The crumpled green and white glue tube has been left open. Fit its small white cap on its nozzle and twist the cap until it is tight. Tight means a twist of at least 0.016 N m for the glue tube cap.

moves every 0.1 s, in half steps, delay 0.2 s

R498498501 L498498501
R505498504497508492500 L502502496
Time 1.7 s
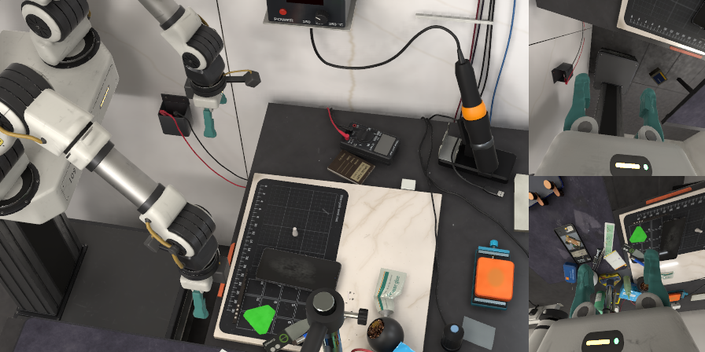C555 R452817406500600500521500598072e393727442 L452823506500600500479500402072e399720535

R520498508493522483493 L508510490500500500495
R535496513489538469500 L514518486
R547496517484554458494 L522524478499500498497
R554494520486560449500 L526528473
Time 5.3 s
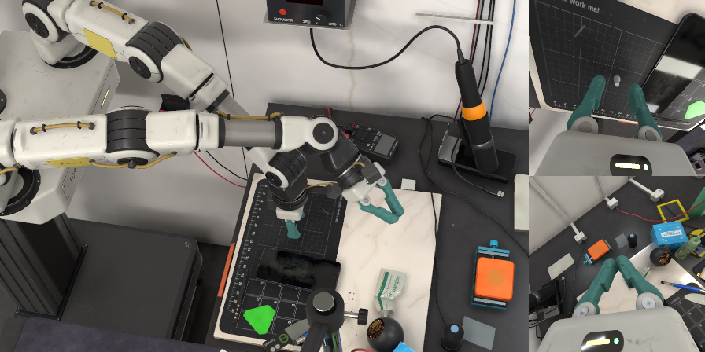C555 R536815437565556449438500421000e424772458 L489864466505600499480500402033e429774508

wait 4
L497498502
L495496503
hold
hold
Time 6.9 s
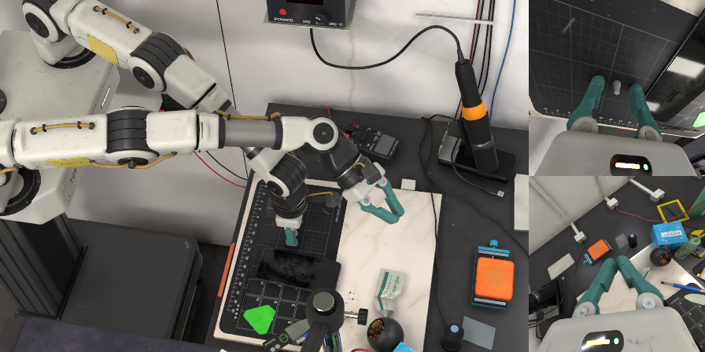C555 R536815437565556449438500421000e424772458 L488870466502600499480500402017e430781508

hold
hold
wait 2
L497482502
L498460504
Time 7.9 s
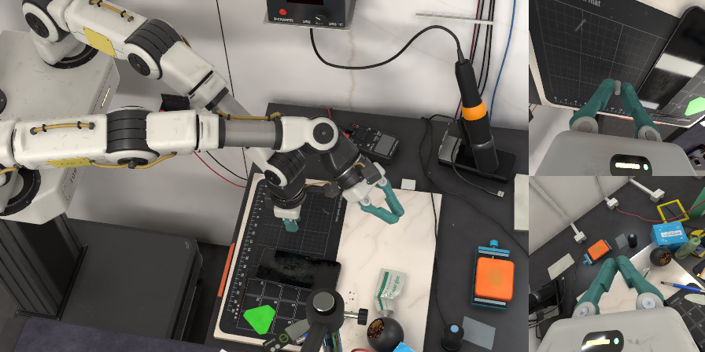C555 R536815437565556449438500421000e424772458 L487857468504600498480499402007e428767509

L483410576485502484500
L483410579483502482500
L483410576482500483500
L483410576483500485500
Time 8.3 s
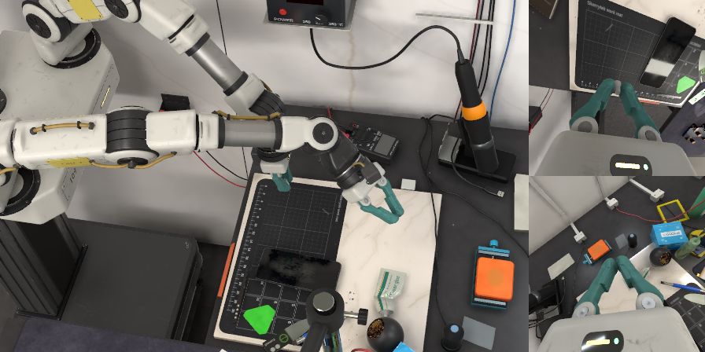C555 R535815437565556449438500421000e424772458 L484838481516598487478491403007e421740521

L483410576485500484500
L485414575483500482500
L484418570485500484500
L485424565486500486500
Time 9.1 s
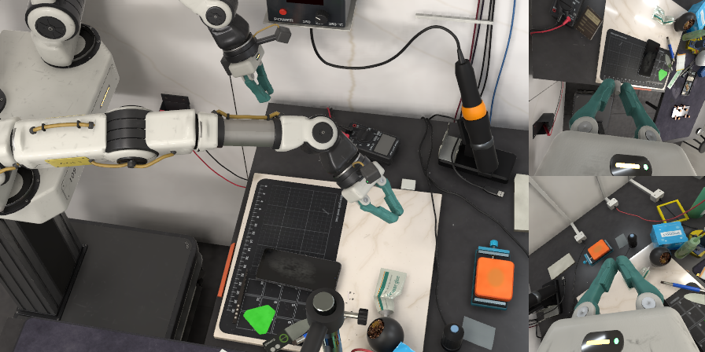C555 R535814438565556449438500421000e424772458 L478807508537587467474476407007e397718546

hold
hold
hold
R496504501 L497504499
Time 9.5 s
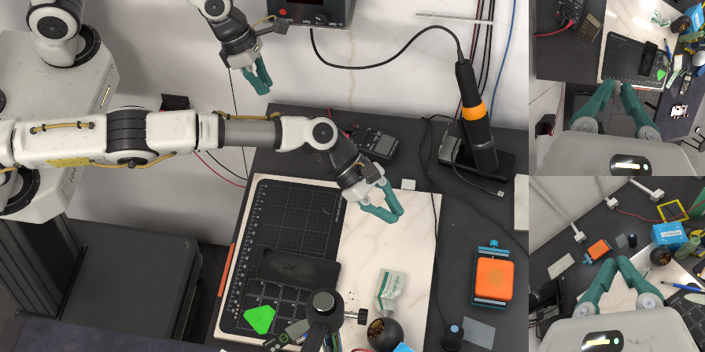C555 R535815438565556449438500421000e424772458 L478806508537587467474476407007e396717546

R496514501e501522502 L497514499e503516501
R497526499e501536502 L498526501e500532500
R497536499e501546502 L498536501e500544500
R496544501e501548502 L498544501e504544499
R496554501e501554502 L497554499e510546501
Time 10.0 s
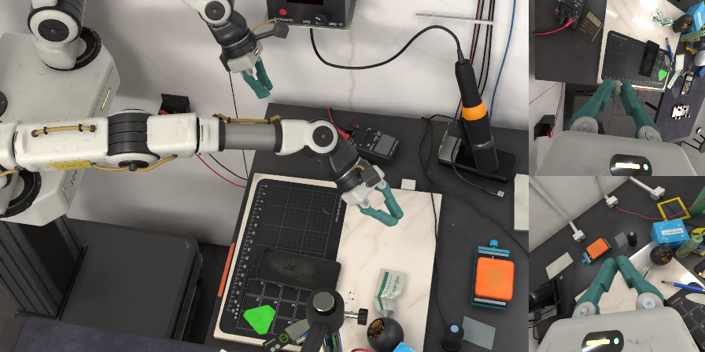C555 R536820437565556449438500421000e424778458 L478811508537587467474476407007e396723546

R496548501e501552502 L497550499e508544502
R497542499e501548502 L497544499e504544499
R496538501e501546502 L498540501e502542499
R496540501e501548502 L497542499e503544501
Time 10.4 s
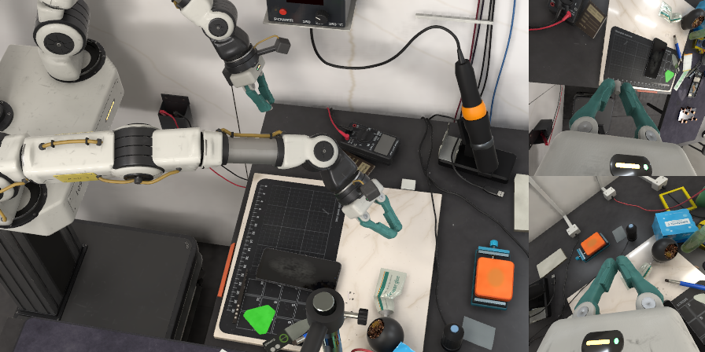C555 R536831437565556449438500421000e424788458 L478822508537587467474476407007e397732546

R496538501e500548500 L497538499e501544502
R497540499e500548500 L498538501e500544500
R497540499e500548500 L498540501e502544499
R496542501e501548502 L497544499e504544499
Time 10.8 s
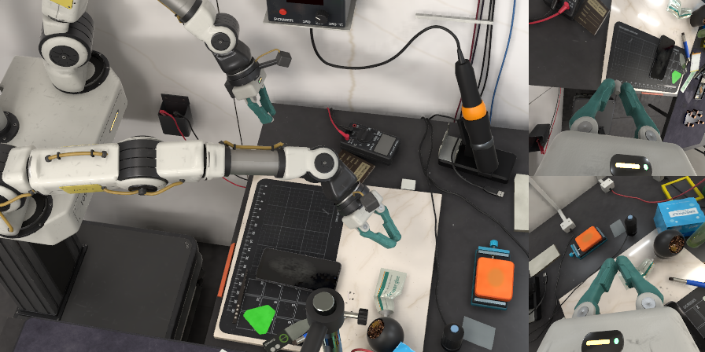C555 R535840437565556449438500421000e424797458 L478831508537587467474476407007e397741546

R496542501e500548500 L497544499e503544501
R496540501e500548500 L498540501e503544501
R497542499e501548502 L498540501e503544501
R497538499e501546502 L498538501e502542499
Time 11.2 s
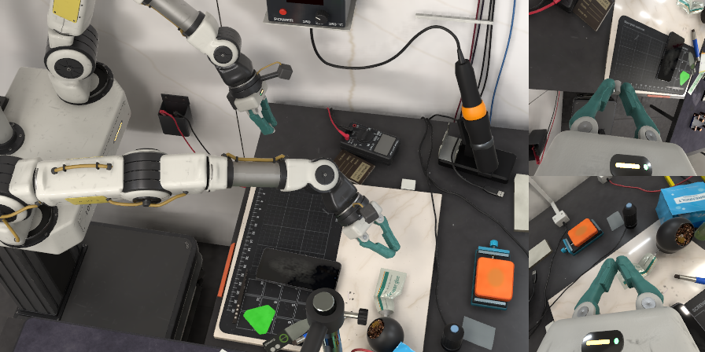C555 R535849438565556449438500421000e424806458 L478840508537587467474476407007e397750546

R496540501e500546500 L497542499e503544501
R496540501e500546500 L497542499e503544501
R497540499e500548500 L498540501e502544499
R497532499e500544500 L498532501e497542499
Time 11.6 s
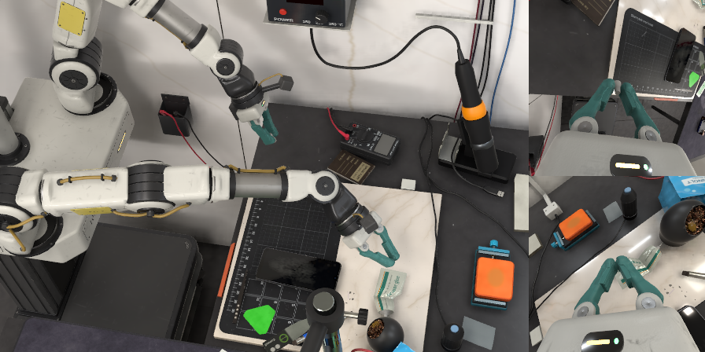C555 R535857438565556449438500421000e424815458 L478848508537587467474476407007e397759546

R497522499e500534500 L497522499e496534501
R496510501 L497510499e497520499
hold
hold
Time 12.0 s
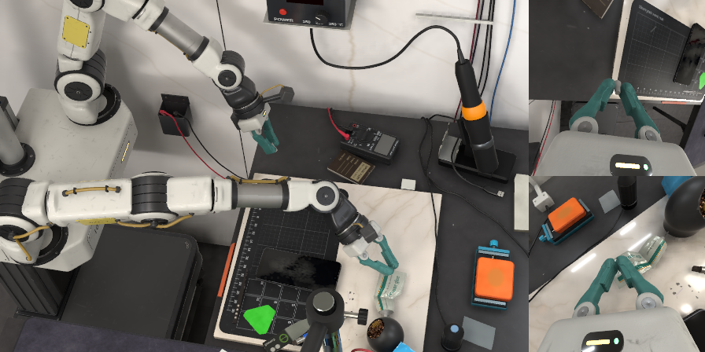C555 R536863438565556449438500421000e424821458 L478854508537587467474475407007e396766546

hold
hold
hold
R497502499
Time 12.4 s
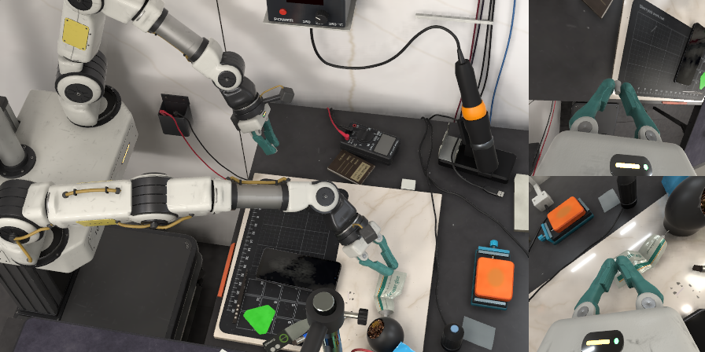C555 R535863438565556449438500421000e424821458 L478854508537587467474476407007e396766546

R496506498
R496508498
R498508497
R498510497
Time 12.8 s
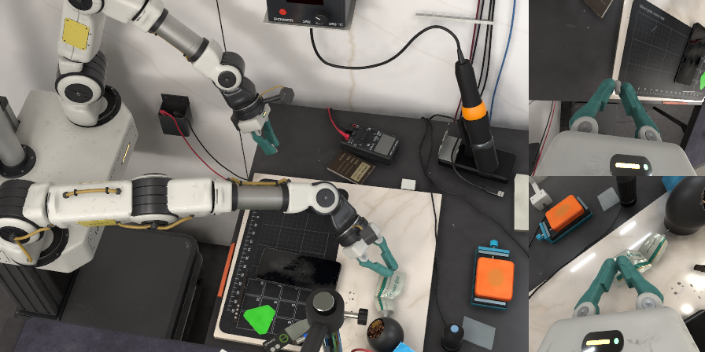C555 R535864437565556449438500421000e424821458 L478854508537587467474476407007e396766546

R496510498
R496510498
R496510498
R496510501
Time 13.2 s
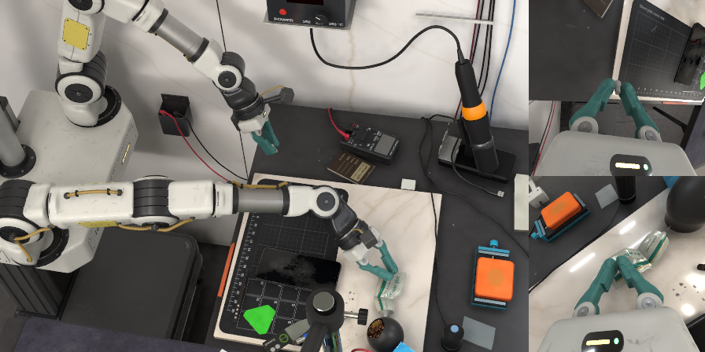C555 R535867437565556449438500421000e424823458 L478854508537587467474476407007e396766546

R496510501
R497510499
R497498499
hold
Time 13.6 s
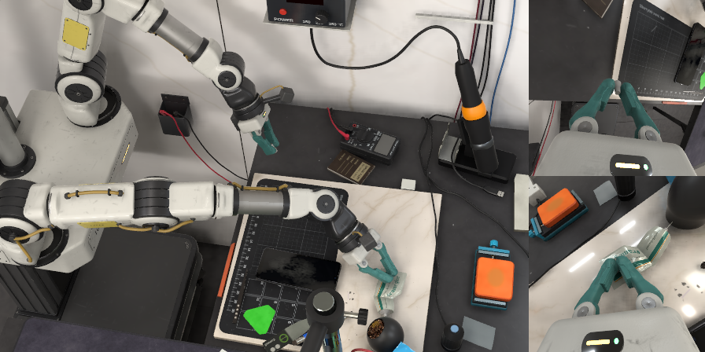C555 R535869437566555449438500421000e424824458 L478854508537587467474476407007e396766546

hold
hold
hold
hold
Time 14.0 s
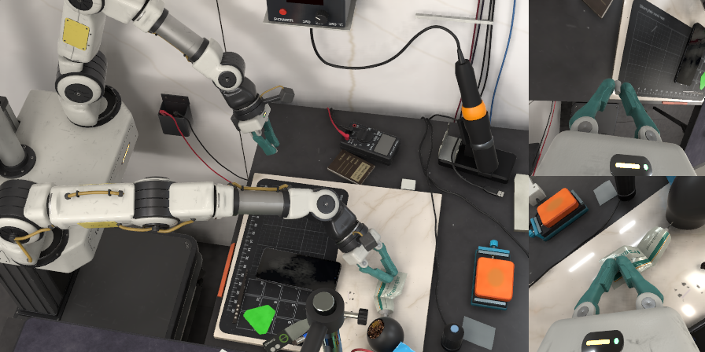C555 R535868437565556449438500421000e424824458 L478854508537587467474476407007e396766546

R494498502500494500500
R488500503500484500500
R479500504500470500500
R473500503500460500500
R471500503501458502500
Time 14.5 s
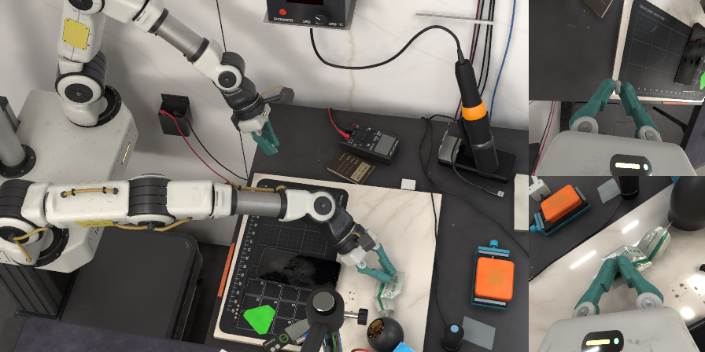C555 R533868437572555459451500413000e422814454 L478854508537587467474475407007e396766546

R471500500501460502500
R478500500500468500500
R484498498500478500514
R489482498501496502508
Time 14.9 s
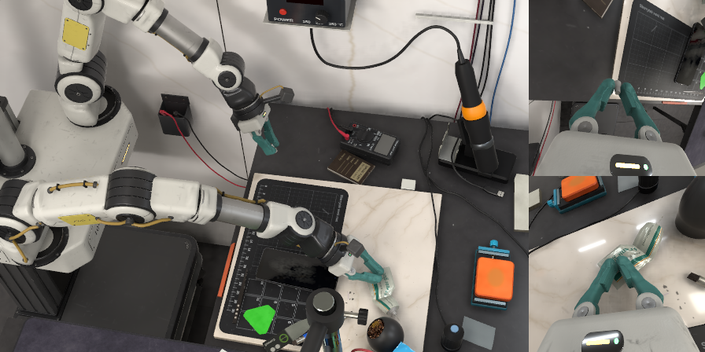C555 R529869437580555477472499404000e418803449 L478854508537587467474476407007e396766546

R494464494503516501530
R502466477499536498500
R507482457498552497540
R509492444498560497540
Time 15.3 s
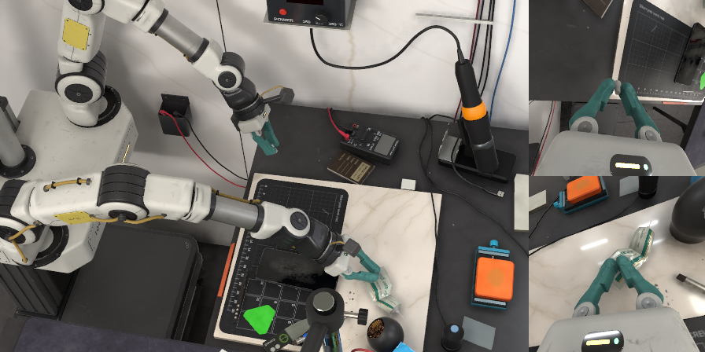C555 R528863435578555470464500407008e417801450 L478854508537587467474476407007e396766546

R507496445498556497540
R505498456498544497520
R502500470499532498508
R500498481499520498500
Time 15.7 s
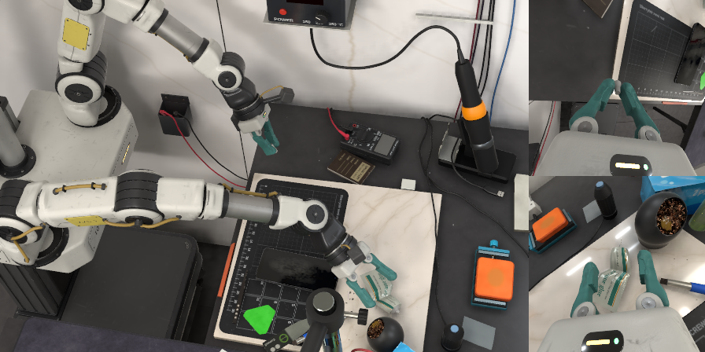C555 R530863424562554443433500426061e422813452 L478854508537587467474476407007e396766546

R498498489497512499500
R497498495
hold
hold
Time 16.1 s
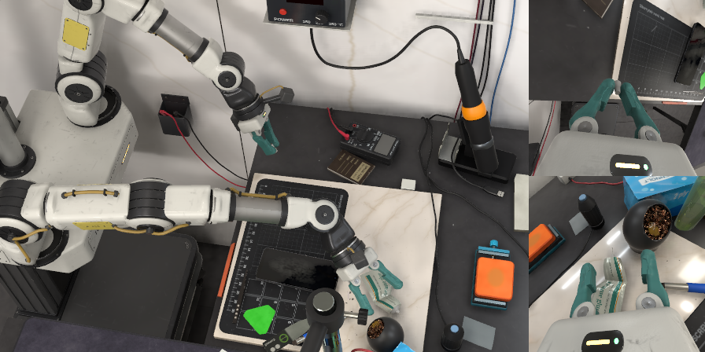C555 R530863422556553437426500433064e424821454 L478854508537587467474476407007e396766546

hold
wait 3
R496496501
hold
R496496501
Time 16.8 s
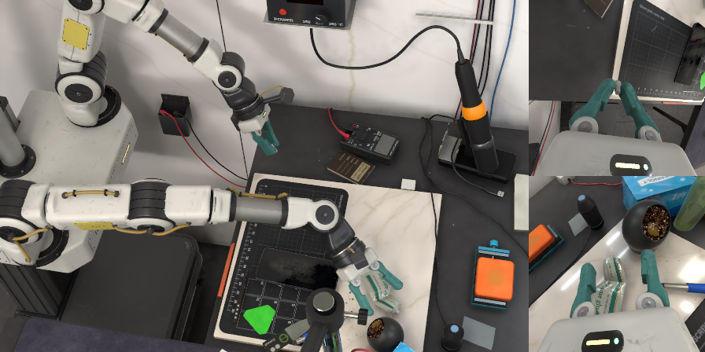C555 R530863422556553437425500433064e424820454 L478854508537587467474476407007e396766546

hold
hold
R501498504500490500485
R507498510500480500500
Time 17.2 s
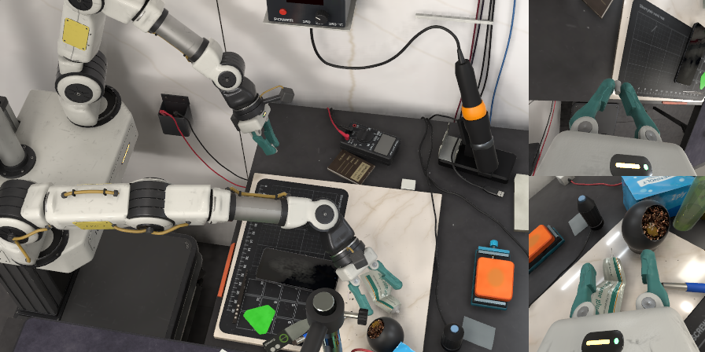C555 R530863422556553437425500433064e423820454 L478854508537587467474476407007e396766546

R511500509502472499500
R513502506502468499500
R507502503500478500500
hold
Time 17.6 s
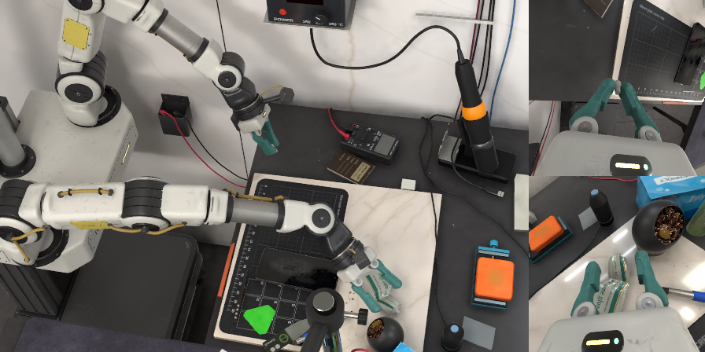C555 R533863423567553448438500421049e422815451 L478854508537587467474476407007e396766546

hold
hold
R500500500
R500504500
R500508500
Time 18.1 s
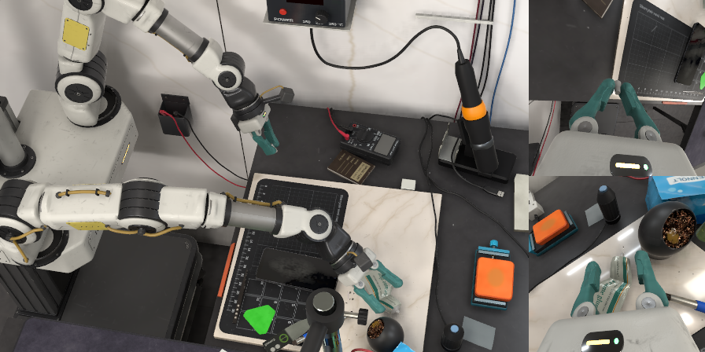C555 R533864423569553450442500419049e422814450 L478854508537587467474476407007e396766546

R502510499
R502510499
R500508500
R499508498
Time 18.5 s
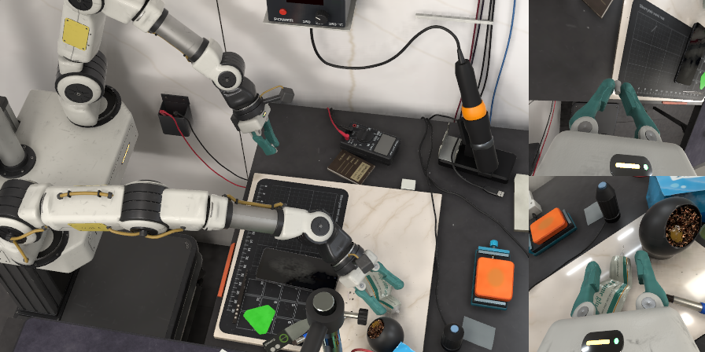C555 R534866423569553450442500419049e422817450 L478854508537587467474476407007e396766546

R499510498
R497510499
R497510502
R497510502
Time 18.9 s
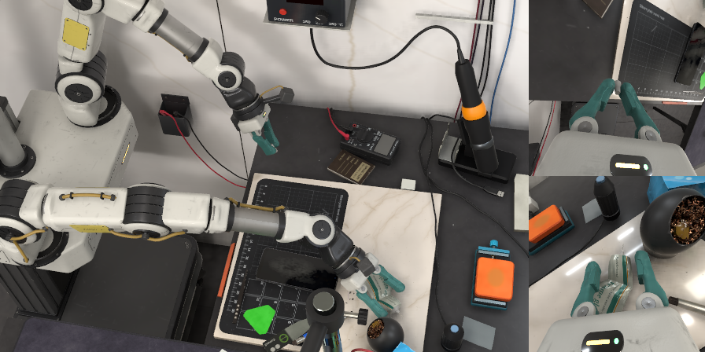C555 R534868423569553450442500419049e423819450 L478854508537587467474476407007e396766546

R497510499
R497508499
R497498499
hold
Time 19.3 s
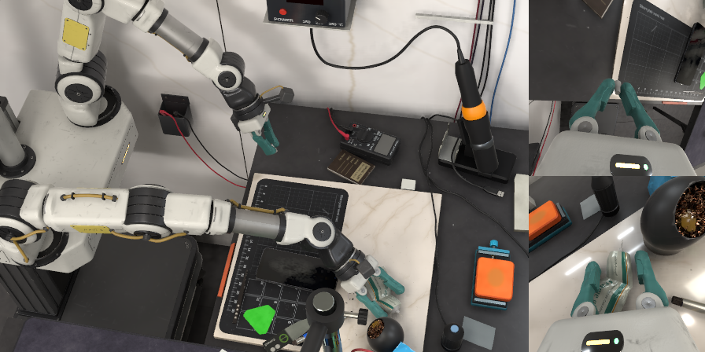C555 R534870423569553450442500419049e423820451 L478854508537587467474476407007e396766546

hold
hold
hold
hold
R497498499500500500460
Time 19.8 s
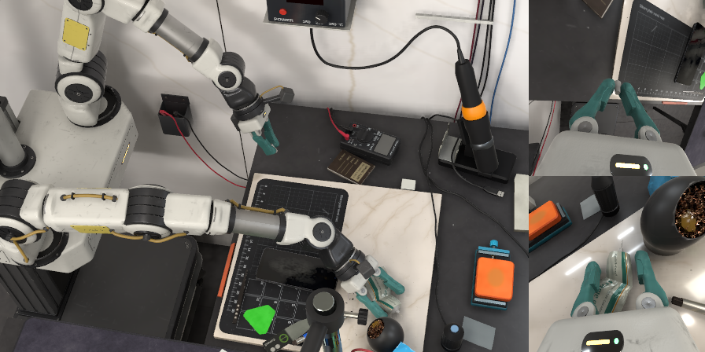C555 R534870423569553451442500419049e423820450 L478854508537587467474476407007e396766546

R497498499500500500460
R497498499500500500460
hold
hold
R498498501500500500464
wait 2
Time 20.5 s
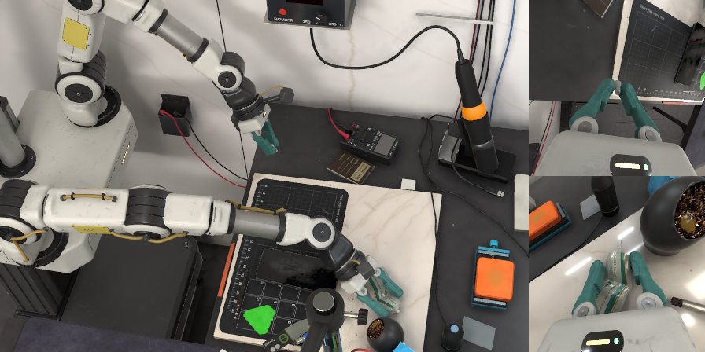C555 R534870423569553451442500419035e423820450 L478854508537587467474476407007e396766546

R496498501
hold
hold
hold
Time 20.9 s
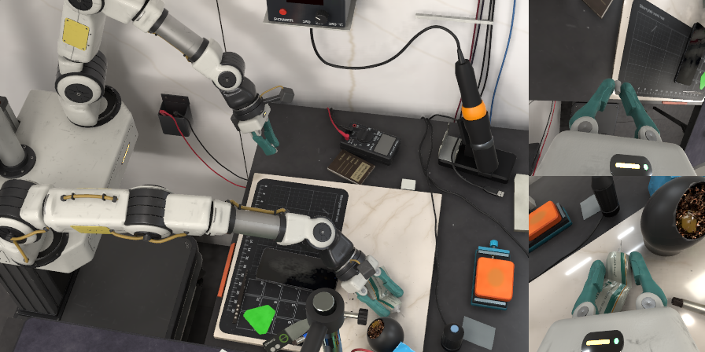C555 R534870423569553451442500419035e423820450 L478854508537587467474476407007e396766546

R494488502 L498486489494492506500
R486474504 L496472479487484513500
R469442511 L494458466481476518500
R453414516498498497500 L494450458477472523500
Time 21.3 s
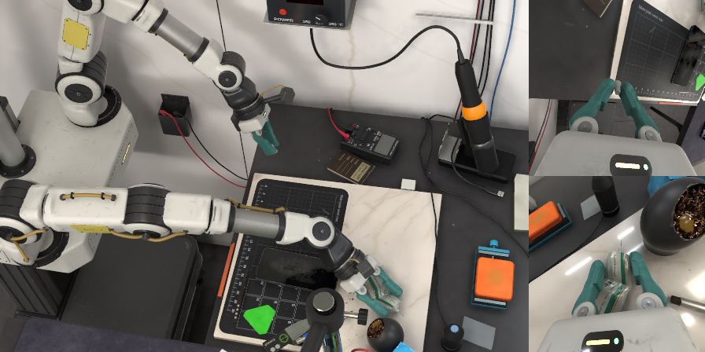C555 R533867424569553451442500419035e422816450 L478851505535587465483469407001e395766546

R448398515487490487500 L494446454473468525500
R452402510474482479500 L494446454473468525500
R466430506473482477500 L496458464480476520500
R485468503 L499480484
